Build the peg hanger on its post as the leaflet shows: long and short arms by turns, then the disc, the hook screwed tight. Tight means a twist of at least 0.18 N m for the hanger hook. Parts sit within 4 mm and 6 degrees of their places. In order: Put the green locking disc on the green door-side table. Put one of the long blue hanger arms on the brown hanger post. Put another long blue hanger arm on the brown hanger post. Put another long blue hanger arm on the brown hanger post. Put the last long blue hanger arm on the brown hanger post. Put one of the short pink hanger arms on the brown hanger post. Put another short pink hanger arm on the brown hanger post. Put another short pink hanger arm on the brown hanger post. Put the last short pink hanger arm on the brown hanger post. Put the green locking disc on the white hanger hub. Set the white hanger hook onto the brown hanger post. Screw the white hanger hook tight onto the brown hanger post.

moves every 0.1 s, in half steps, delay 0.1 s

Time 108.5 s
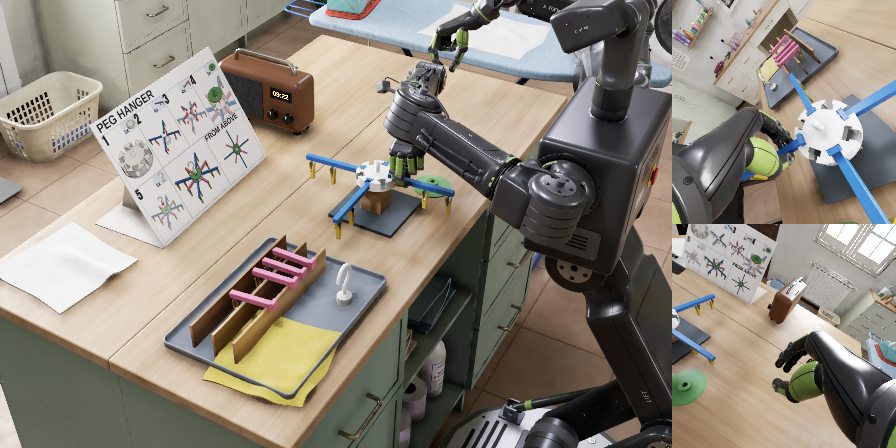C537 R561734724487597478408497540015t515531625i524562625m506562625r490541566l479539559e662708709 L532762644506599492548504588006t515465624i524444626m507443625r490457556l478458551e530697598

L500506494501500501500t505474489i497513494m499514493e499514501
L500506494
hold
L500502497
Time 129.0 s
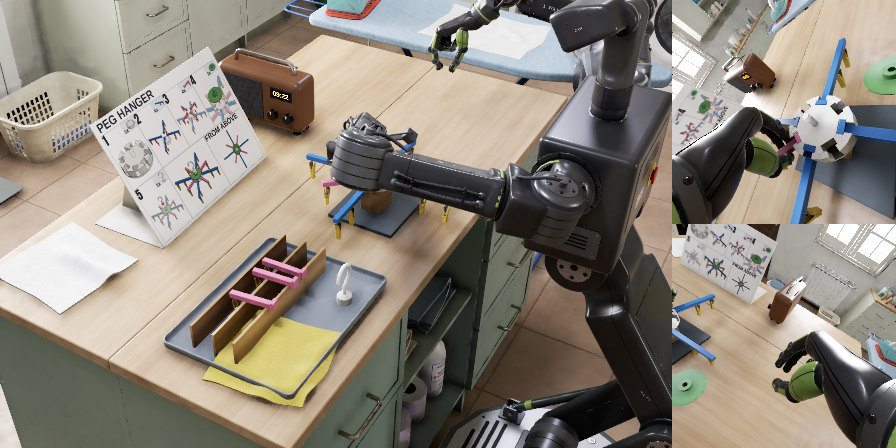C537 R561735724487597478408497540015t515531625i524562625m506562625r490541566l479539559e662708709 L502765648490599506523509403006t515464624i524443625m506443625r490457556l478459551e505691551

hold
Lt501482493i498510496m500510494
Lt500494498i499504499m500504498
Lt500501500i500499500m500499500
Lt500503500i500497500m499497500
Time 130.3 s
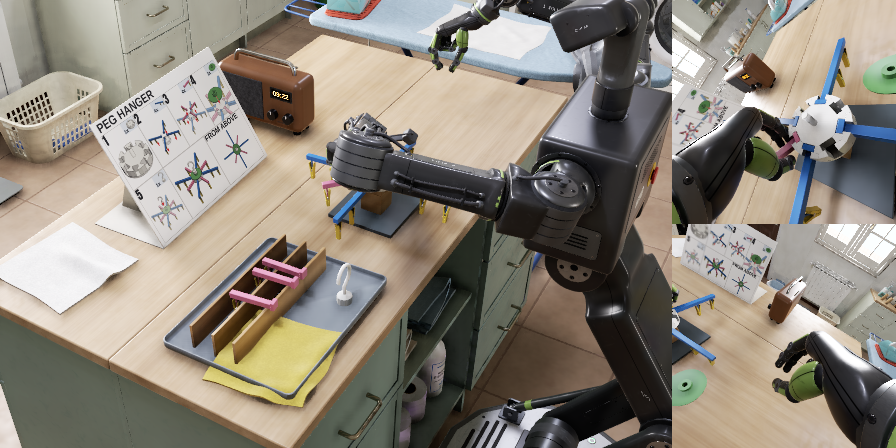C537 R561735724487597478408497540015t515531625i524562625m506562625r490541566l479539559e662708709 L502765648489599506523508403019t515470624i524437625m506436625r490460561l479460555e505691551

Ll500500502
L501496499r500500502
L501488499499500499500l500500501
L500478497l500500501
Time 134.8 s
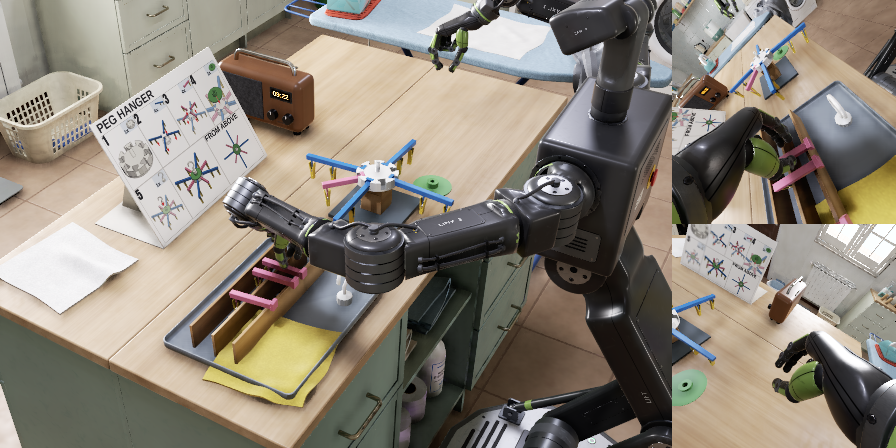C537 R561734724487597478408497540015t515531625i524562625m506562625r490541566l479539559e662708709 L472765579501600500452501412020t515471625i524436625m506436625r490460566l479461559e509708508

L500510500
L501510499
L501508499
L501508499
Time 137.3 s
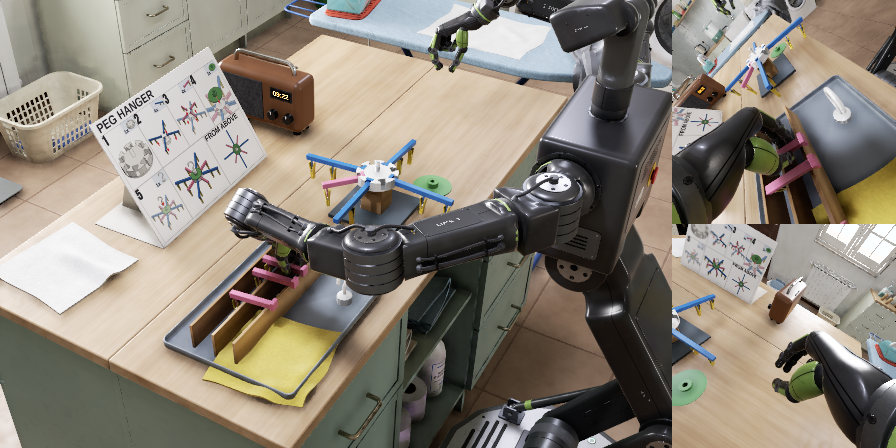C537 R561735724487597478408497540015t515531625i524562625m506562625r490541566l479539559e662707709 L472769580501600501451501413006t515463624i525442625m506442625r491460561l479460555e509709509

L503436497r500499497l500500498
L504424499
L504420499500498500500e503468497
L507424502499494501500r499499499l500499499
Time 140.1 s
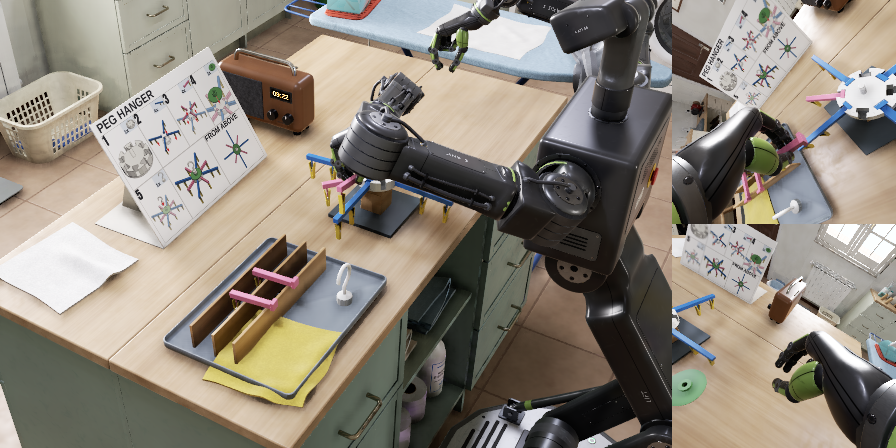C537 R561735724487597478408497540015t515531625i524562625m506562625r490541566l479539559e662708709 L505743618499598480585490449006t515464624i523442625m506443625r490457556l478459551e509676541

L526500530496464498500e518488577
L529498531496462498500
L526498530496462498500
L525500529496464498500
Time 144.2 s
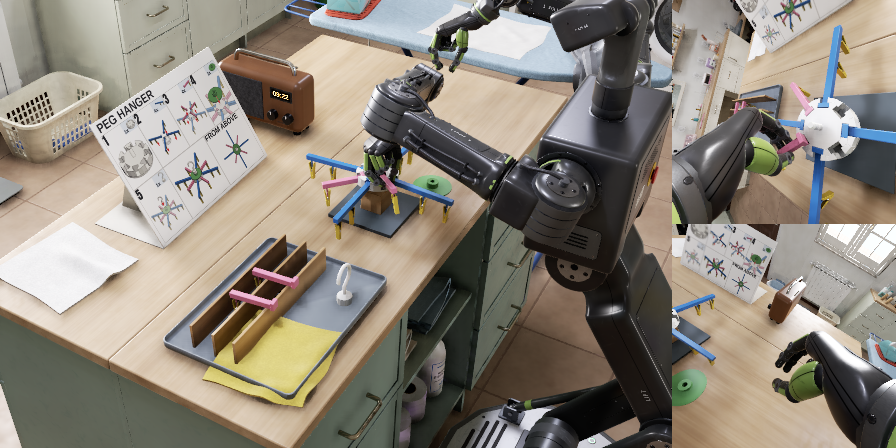C537 R561735724487597477408497540015t515531625i524562625m506562625r490541566l479539559e662707709 L522758637515596477597491524006t515464624i523442625m506443625r490457556l478459551e519688583

L497500497501502501500
L502502496505502506500
L504504493510502510500
L504506493512502516500
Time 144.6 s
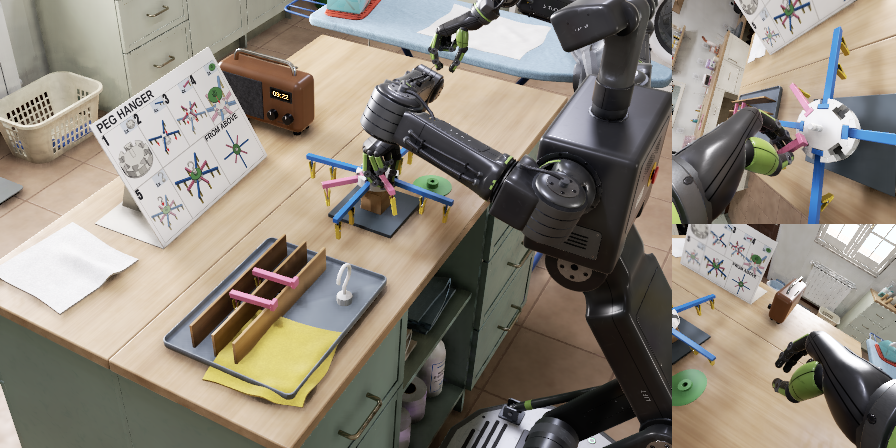C537 R561735724487597478408497540015t515531625i524562625m506562625r490541566l479539559e662707709 L522758637513597478597493523006t514464624i523443625m506443625r490457556l478459551e519688583

L507508493514502517500
L509508495514502517500
L506506495514502515500
L506506495512502513500
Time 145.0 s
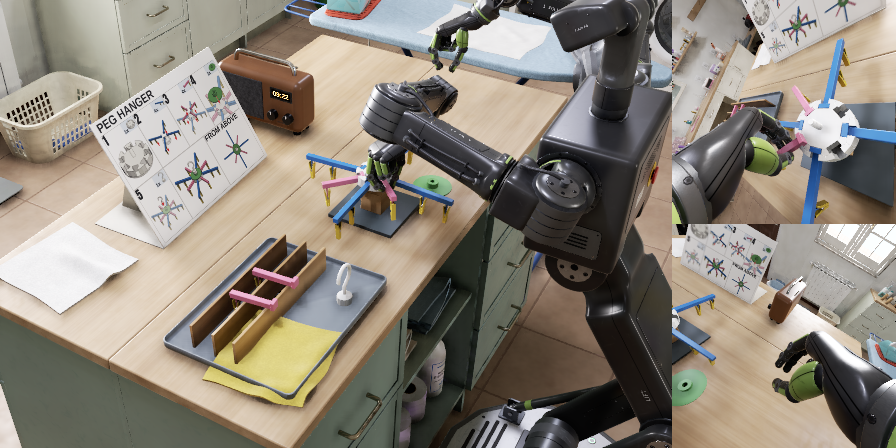C537 R561735724487597477408497540015t515531625i524562625m506562625r490541566l479539559e662707709 L522760637502599487598501522006t514464624i523442625m506443625r490457556l478459551e519687582

L504506493510502510500
L503508494505500506500
L500508494
L500506497
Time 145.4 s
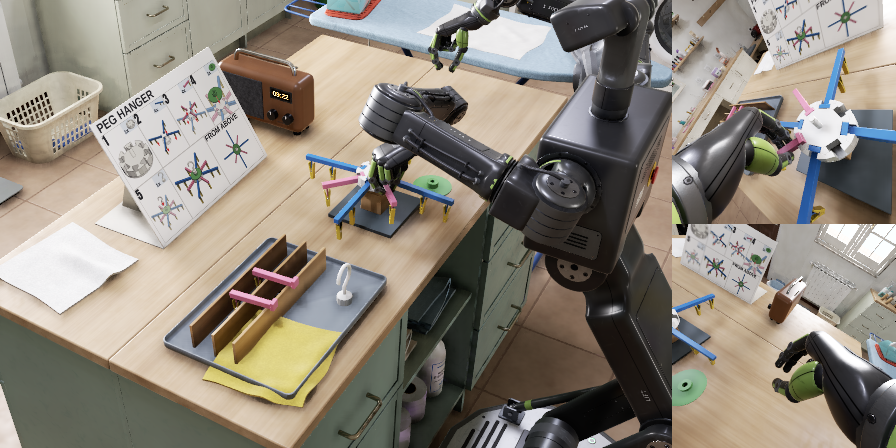C537 R561735724487597477408497540015t515531625i524562625m506562625r490541566l479539559e662707709 L523762636492600495597508521006t514463624i523442625m506443625r490457556l478459551e518687581

L500504497
L502502496
L502502496
L500502497
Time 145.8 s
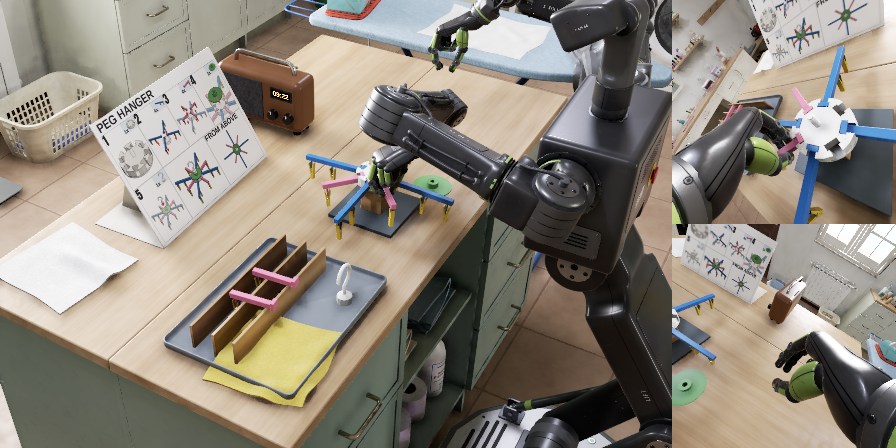C537 R561735724487597478408497540015t515531625i524562625m506562625r490541566l479539559e662707709 L522764636492600495597508521006t514463624i523442625m506443625r490457556l478459551e518688582

L500502497
hold
L502500496
hold
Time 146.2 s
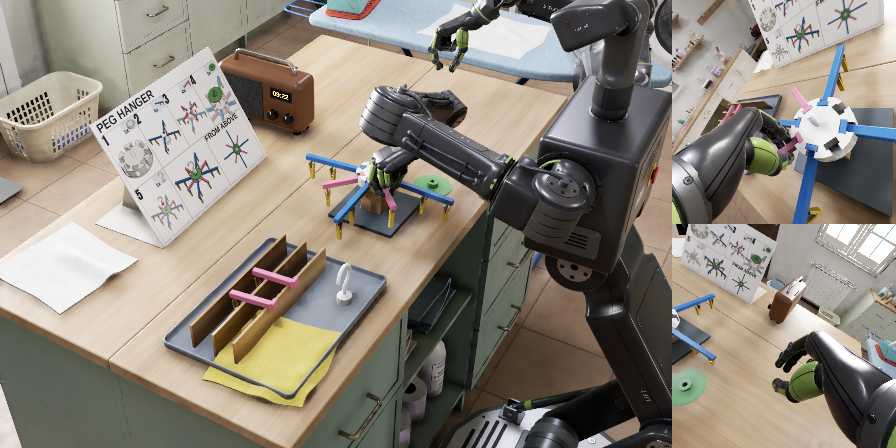C537 R561735724487597478408497540015t515531625i524562625m506562625r490541566l479539559e662707709 L522764636492600495597508521006t514464624i523442625m506443625r490457556l478459551e518688582

hold
hold
Lt501486496i499508498m500507497
Lt499500500i500501500m500501500
Lt500502500i500498500m500498500
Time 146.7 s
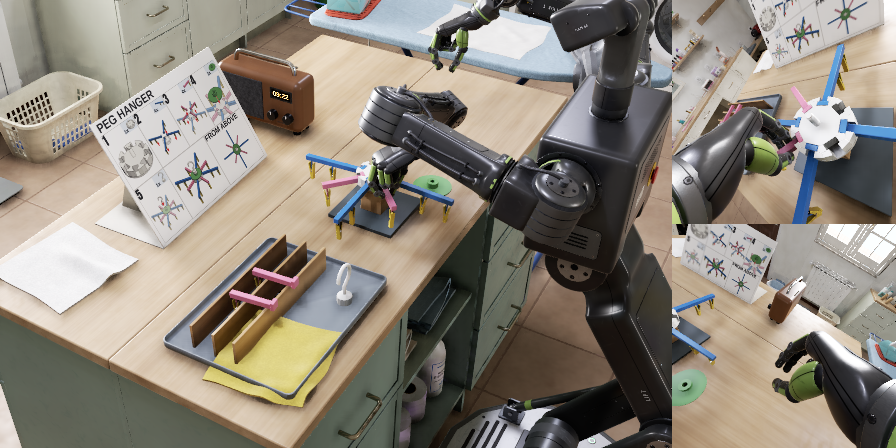C537 R561735724487597477408497540015t515531625i524562625m506562625r490541566l479539559e662707709 L523765636492600495597508521007t515464624i523442626m506442625r490457556l478459551e518688582

Lt500504500i500496500m500496500
Lt500505499i500494499m500494499r500501502l500501501
Lt500505500i500495500r500502504l500502505
L501498499t500503500i500498500r500501503l500501504
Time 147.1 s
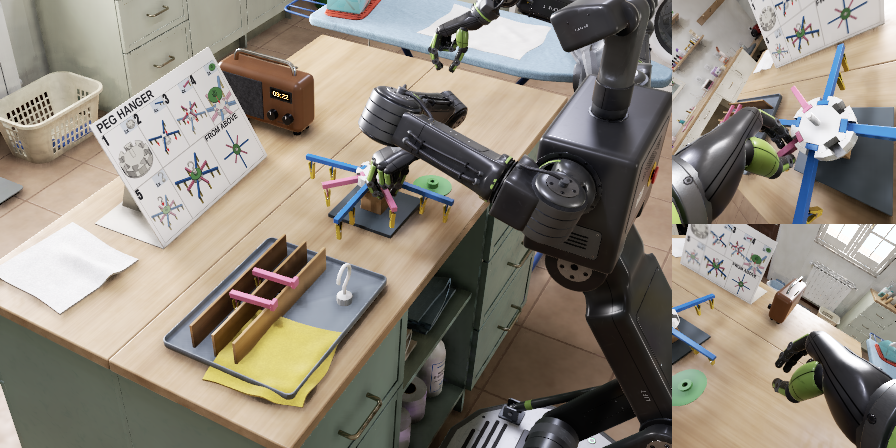C537 R561735724487597478408497540015t515531625i524562625m506562625r490541566l479539559e662707709 L523765636492600495597508521015t515468624i523438625m506438625r490457556l478459551e518688582

Lt500501500r500501506l500501503
Lr500501505l501501504
L500498497l501501504
Lr500500502
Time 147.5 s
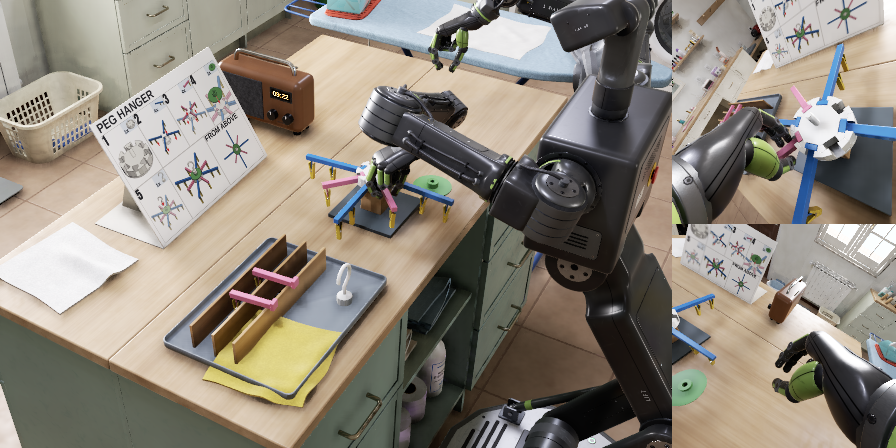C537 R561735724487597478408497540015t515531625i524562625m506562625r490541566l479539559e662707709 L523765636492600495597508521020t515471624i523436625m506436625r490460563l478461556e518688582

Lr500500502
Ll500500501
L500494497
L501486499501500499500
L500472497
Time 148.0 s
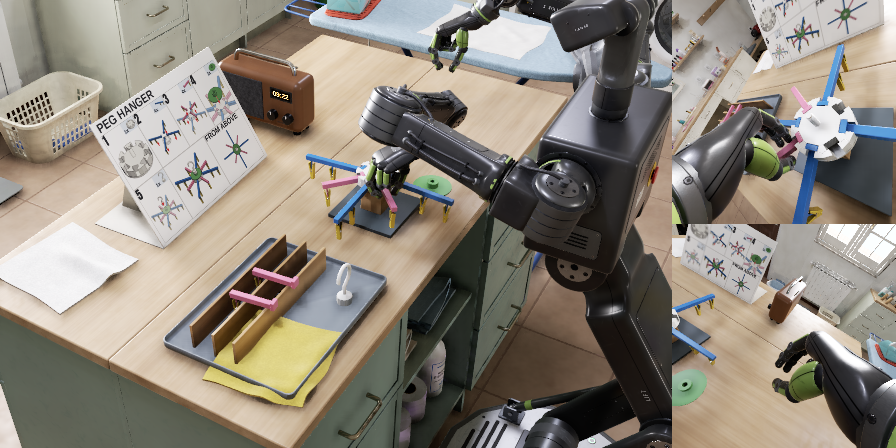C537 R561735724487597477408497540015t515531625i524562625m506562625r490541566l479539559e662707709 L523764636493600495597508521020t515471624i523436625m506436625r490460566l479461559e518688582

L500456494503500497500e502472487
L495442489503498497500
L488430478504494496500
L474440464504488496500
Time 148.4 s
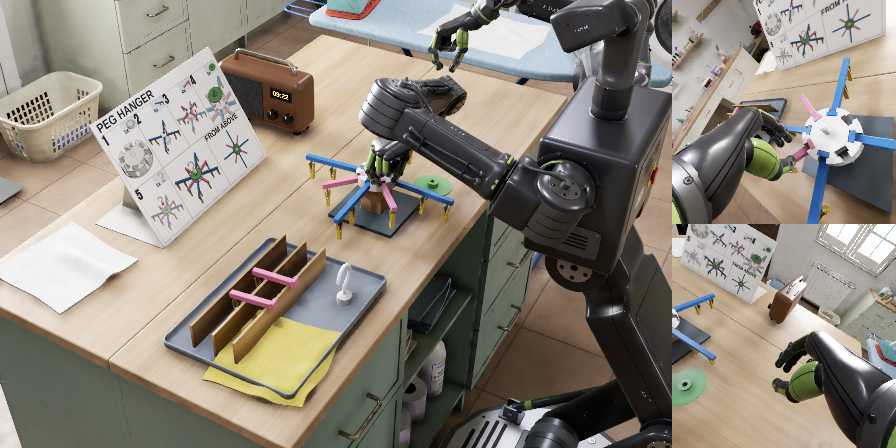C537 R561735724487597477408497540015t515531625i524562625m506562625r490541566l479539559e662708709 L522754635495600497597506523020t515471624i523436625m506435625r490460566l479461559e518683578

L456470445503480497500
L445492433500474497500e477494447
L442498433499472499500e486484450
L442498433500472500500e493476452
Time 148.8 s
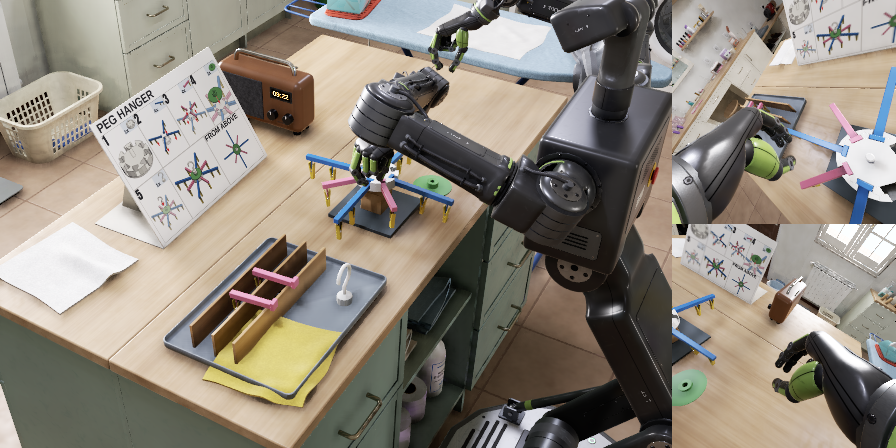C537 R561734724487597478408497540015t515531625i524562625m506562625r490541566l479539559e662708709 L514748625497600498593503535020t515471624i523436625m506436625r490460566l479461559e513679566

L443498430501472499500
L441498429501472499500
L440500428500474500500e487504443
L437498427500474500500
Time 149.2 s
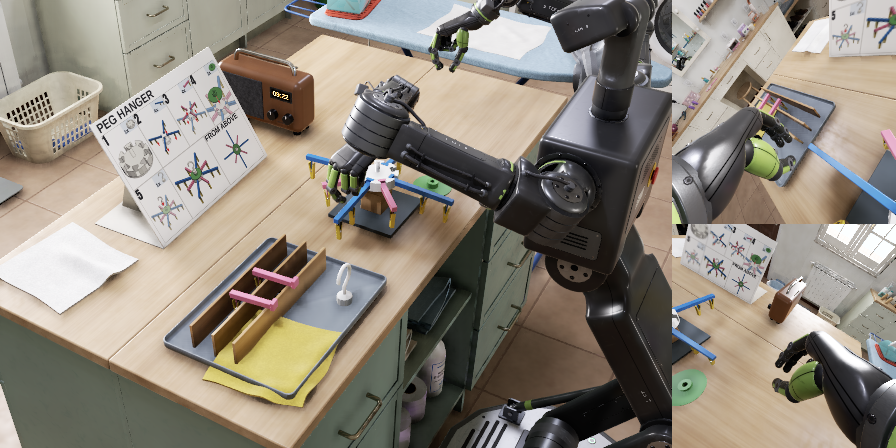C537 R562735724487597477408497540015t515531625i524562625m506562625r490541566l479539559e662708709 L499748609499600499583502556020t515471624i523436625m506436625r490460566l479461559e511677554

L440496428500472500500
L441496429501472501500
L443498430501472501500e496504452
L447498432501472499500
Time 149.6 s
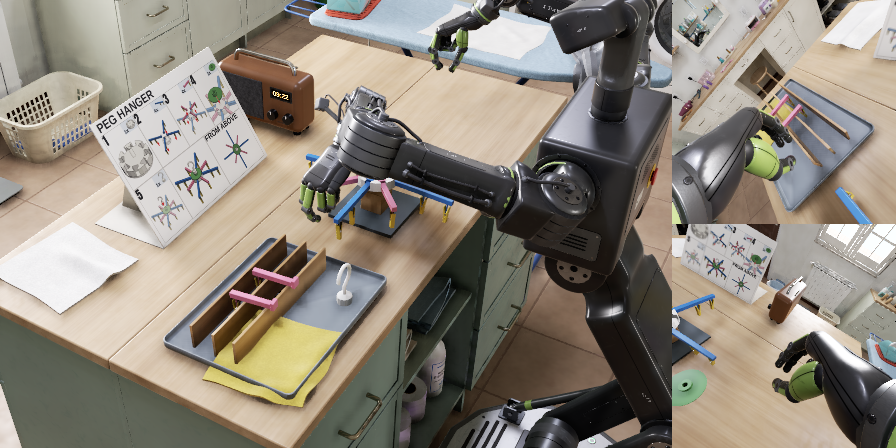C537 R561735724487597477408497540015t515531625i524562625m506562625r490541566l479539559e662708709 L486748594499600499569501572020t515471624i523436625m506435625r490460566l479461559e509678541

L448494433501472499500
L447502432500474500500
L445512433501474501500
L454530442501478501500
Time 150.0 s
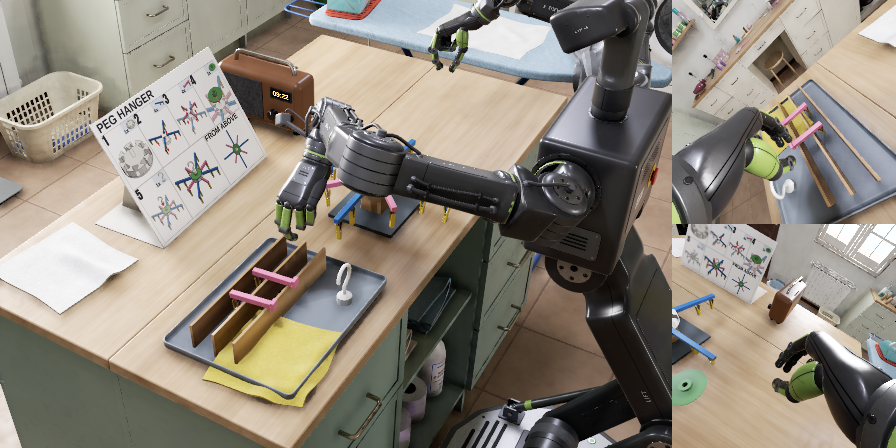C537 R561735724487597477408497540015t515531625i524562625m506562625r490541566l479539559e662708709 L474749580500600500553500585020t515471624i523436625m506435625r490460566l479461559e508680531

L470550460500486500500
L484558477500492500500
L495548491
L502536496
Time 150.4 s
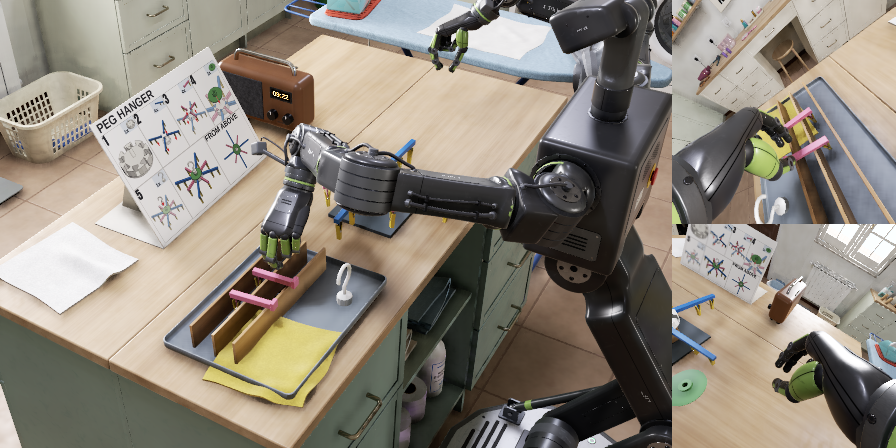C537 R561735724487597478408497540015t515531625i524562625m506562625r490541566l479539559e662708709 L468759572500600500544500590020t515471624i523436625m506435625r490460566l479461559e507686527

L503524497
L503512497
L503504497
L500500497
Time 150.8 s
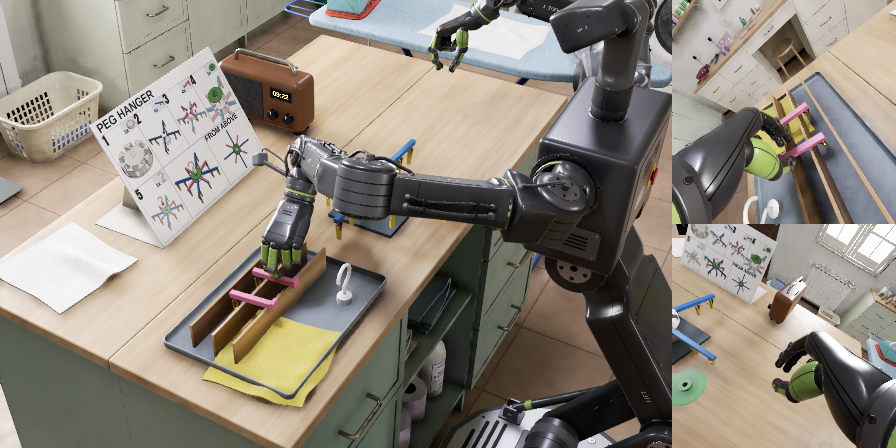C537 R561735724487597478408497540015t515531625i524562625m506562625r490541566l479539559e662708709 L468764572500600500544500590020t515471624i523436625m506435625r490460566l479461559e506689528

hold
hold
L500500497
L497502497499502501500
L494506497
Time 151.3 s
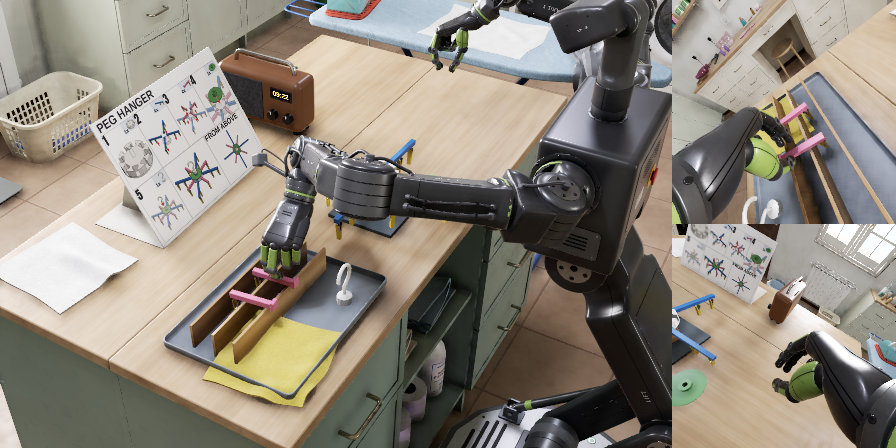C537 R561735724487597478408497540015t515531625i524562625m506562625r490541566l479539559e662708709 L468764572500600500544500590020t515471624i523436625m506435625r490460566l479461559e506690528

L496508498
L497510497
L500510497
L502510496
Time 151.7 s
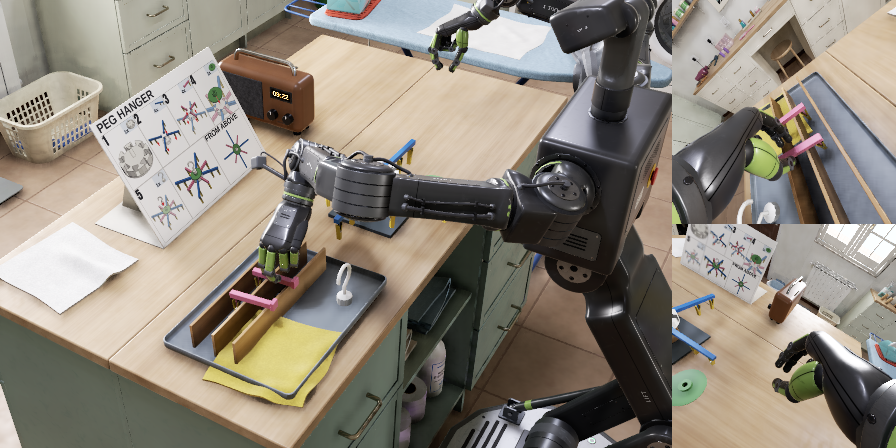C537 R561735724487597478408497540015t515531625i524562625m506562625r490541566l479539559e662708709 L467766572499600500545501589020t515471624i523436625m506435625r490460566l479461559e505691529

L503510497
L501510499
L500510500
L500510500
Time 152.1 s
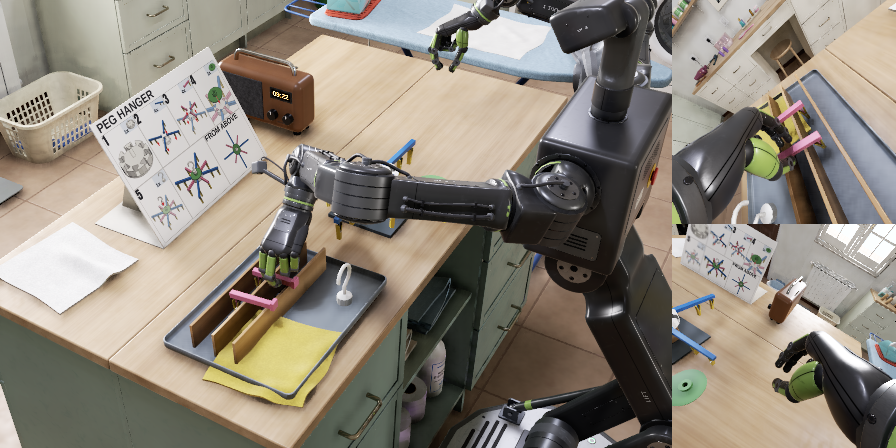C537 R561735724487597478408497540015t515531625i524562625m506562625r490541566l479539559e662708709 L467769572499600500545501589020t515471624i523436625m506435625r490460566l479461559e505692529

L501506499
L500502497
hold
L500500497
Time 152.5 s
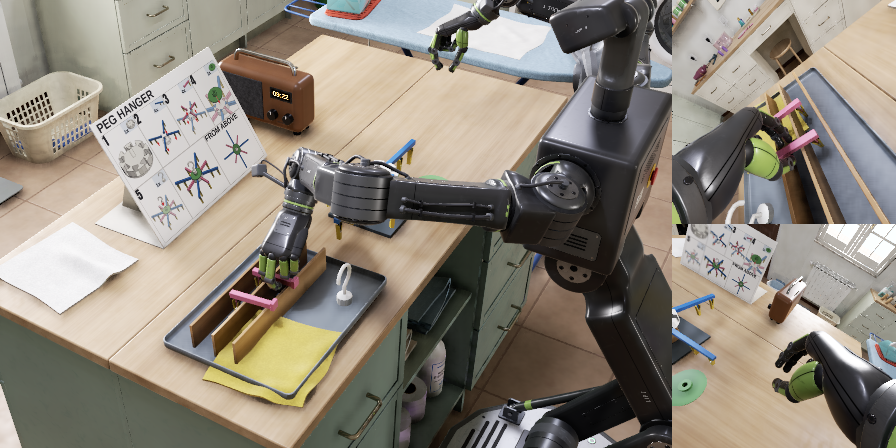C537 R561735724487597478408497540015t515531625i524562625m506562625r490541566l479539559e662708709 L467770572499600500545501589020t515471624i523436625m506435625r490460566l479461559e505693530

hold
hold
Lt500496500i500505500m500504500
hold
Lt500496500i500505500m500504500
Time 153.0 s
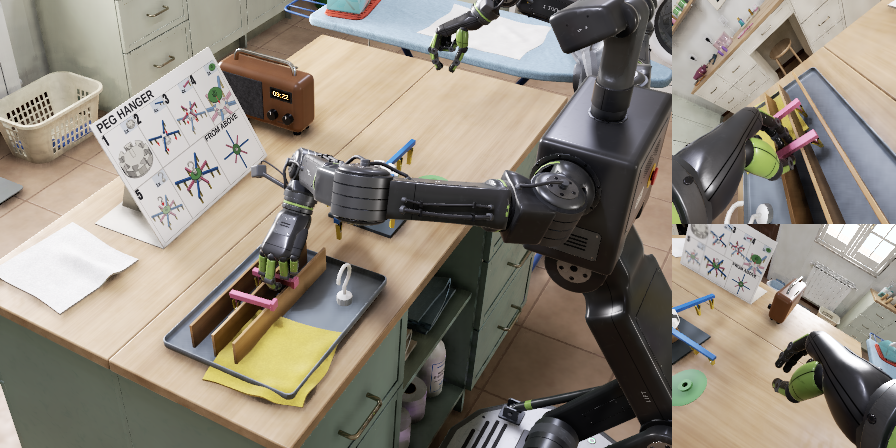C537 R561735724487597478408497540015t515531625i524562625m506562625r490541566l479539559e662708709 L467771572499600500545501589016t515469624i523438625m506437625r490460566l479461559e505693530

Lt500496500i500505500m500504500
Li500505500m501504500
Lt500501500i500501499m501504500
Lt501495498i500503498m500501499
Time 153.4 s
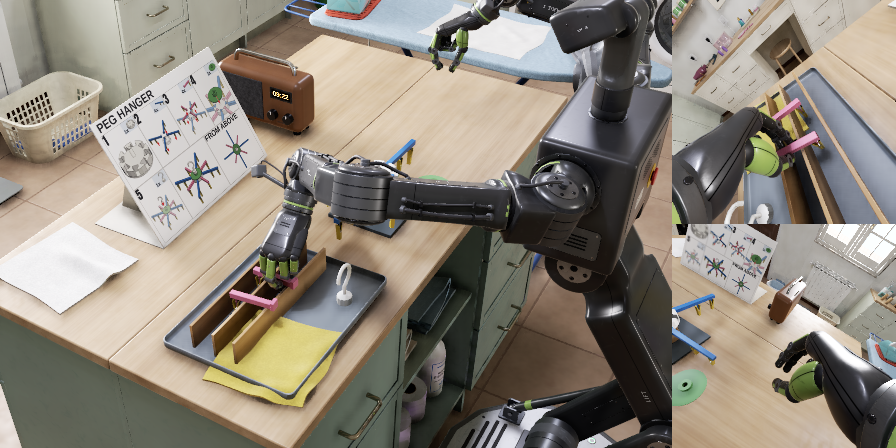C537 R561735724487597478408497540015t515531625i524562625m506562625r490541566l479539559e662708709 L467771572499600500545501589010t515467625i524443626m506441625r490460566l479461559e505693530

Lt502483494i499507497m499505497r500500498l500499498
Lt503473490i498512496m499509495r500500497l501500497
Lt503473489i497514495m499512494l501500497
Lr500500497l501499497
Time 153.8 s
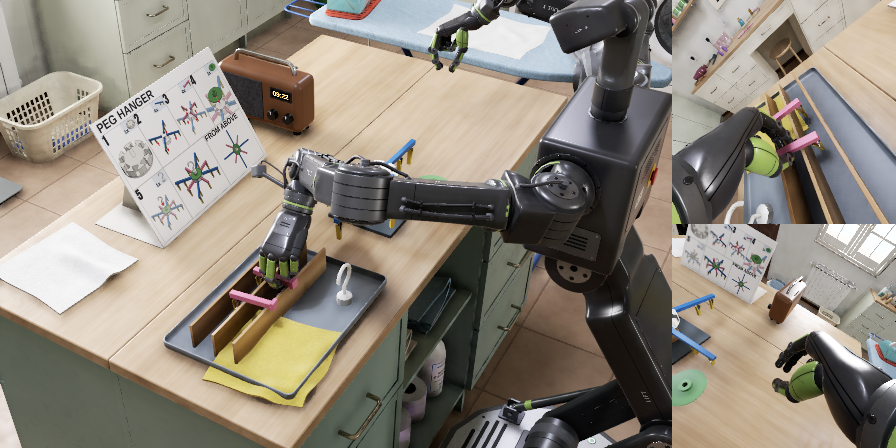C537 R561735724487597478408497540015t515531625i524562625m506562625r490541566l479539559e662708709 L467771572499600500545501589007t515464624i524443625m506442625r490460564l479461557e505693530

Lr500500497l501500498
Ll500500498
Lt504474489r500500497l500500498
hold
L502498496r500499497l500499498
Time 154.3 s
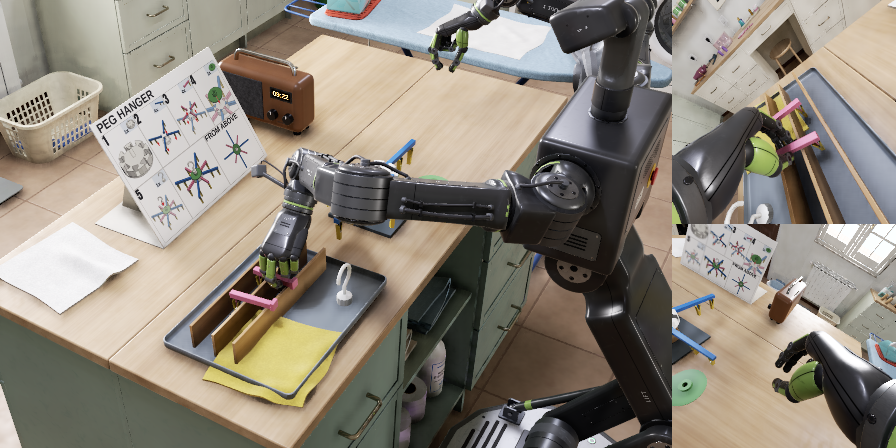C537 R561735724487597478408497540015t515531625i524562625m506562625r490541566l479539559e662708709 L467771572499600500545501589006t514464624i524444625m506442625r491460560l479461554e505693530

L502492496
L500482497
L500468497r499499499l500499499
L500456497e506476497
